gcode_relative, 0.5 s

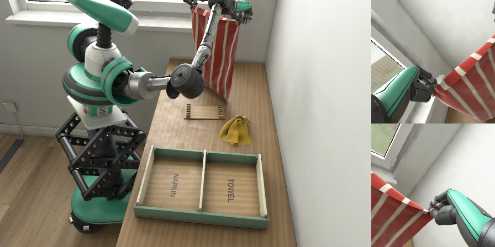R 588 -271 446, 42 10 -90, 88 20 43, 0, tips 16 53 119, 24 58 126, 3 53 124, -12 51 122, -27 53 110. L 545 13 435, 38 -2 -93, -92 5 -38, 0, tips 12 -53 119, 24 -54 125, 3 -60 126, -13 -52 122, -28 -53 109. Base. Camera -324 -1186 975, 43 62 -66, 82 -57 0

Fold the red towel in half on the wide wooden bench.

T1 G91 G1 X-3.0 Y-20.3 Z6.0 A0.4 B-2.1 C1.8 S0.0
T2 G91 G1 X-35.5 Y-30.0 Z15.4 A-0.1 B1.4 C-2.1 S0.0
